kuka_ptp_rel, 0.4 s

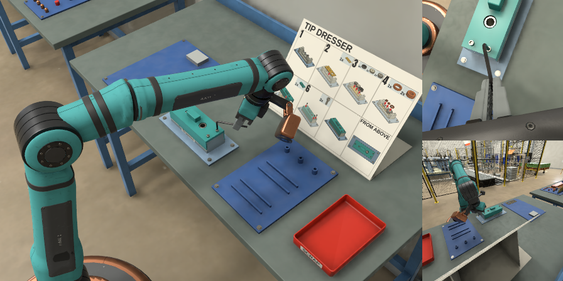R joints 31 9 92 17 98 46, 620 -265 107, -12 40 -91, 97 22 -3, 4. Camera -177 -740 1018, 56 40 -72, 52 -85 -7

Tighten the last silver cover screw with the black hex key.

PTP_REL {A1 -5.03, A2 3.24, A3 -4.57, A4 -7.82, A5 5.86, A6 -19.72}
GRIP(0.0)
